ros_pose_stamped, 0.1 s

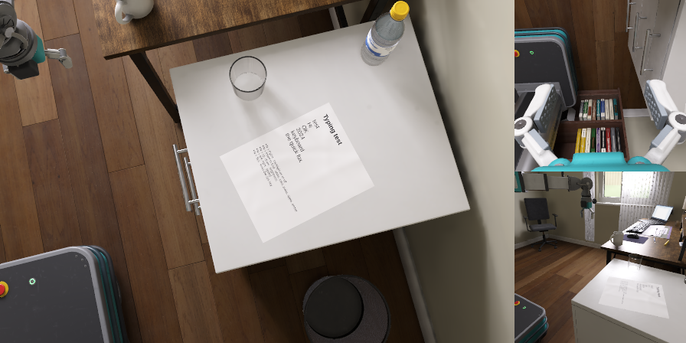R 526 -461 969, 0 0 -100, 1 -100 0, 70. Camera 153 -743 1744, 15 -4 -99, -24 -97 0
pose: {position: {x: 0.5262, y: -0.4607, z: 0.9694}, orientation: {x: -1.000, y: -0.003, z: 0.002, w: 0.000}}
gripper: {position: 0.0698}

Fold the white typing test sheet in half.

pose: {position: {x: 0.5048, y: -0.4976, z: 0.9692}, orientation: {x: -1.000, y: -0.012, z: 0.012, w: -0.002}}
